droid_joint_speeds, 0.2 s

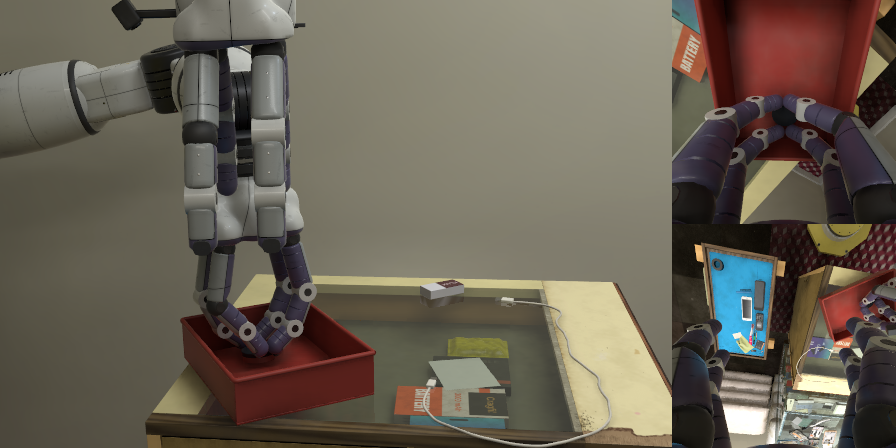R joints 0 120 23 103 -55 102 126, 486 -639 316, 0 0 -100, 22 97 0, 202, tips 30 -117 235, 29 116 235, -29 116 235, -29 -116 235. L joints 102 -13 -91 76 -79 83 -80, 545 -302 36, 2 -10 -99, -98 -19 0, 0, tips 31 10 232, 29 -14 233, -29 -11 232, -29 16 234. Torso joints 531. Camera 360 -1483 505, 24 94 -25, 97 -26 -2

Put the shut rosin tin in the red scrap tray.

[0.00, 0.00, 0.00, 0.00, 0.00, 0.00, 0.00, 0.00, 0.000, 0.000, 0.000, 0.000, 0.000, 0.000, 0.000, 0.000, 0.000, 0.000, 0.000, 0.000, 0.00, 0.00, 0.00, 0.00, 0.00, 0.00, 0.00, 0.98, 0.002, 0.053, 0.010, 0.000, -0.065, 0.017, 0.000, -0.065, 0.018, 0.000, 0.067, 0.018, 0.000]
